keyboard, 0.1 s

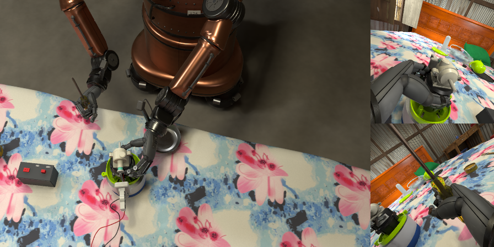R -274 1171 606, 41 3 -91, -91 3 -41, 0, tips 6 43 99, 17 34 55, 4 33 54, -8 29 52. L -163 1136 454, -87 34 -35, -37 0 93, 56, tips 12 -3 105, 17 -71 106, 3 -72 105, -11 -76 102. Camera 1273, 1 89 45, 100 -1 0

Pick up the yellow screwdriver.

R> d4 r13 w10 i5 q1 l1 L> x15
